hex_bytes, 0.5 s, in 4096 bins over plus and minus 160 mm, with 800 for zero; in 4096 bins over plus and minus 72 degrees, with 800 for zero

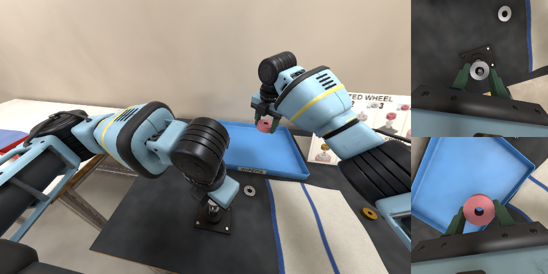R 225 291 431, 16 98 13, 61 0 -79, 56. L 22 343 177, 14 98 14, 76 -1 -65, 39. Base. Camera 1318, 0 63 78, 100 0 0

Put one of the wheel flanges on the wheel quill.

80080080080080080095C7E57FC89B800800800FF4800800800
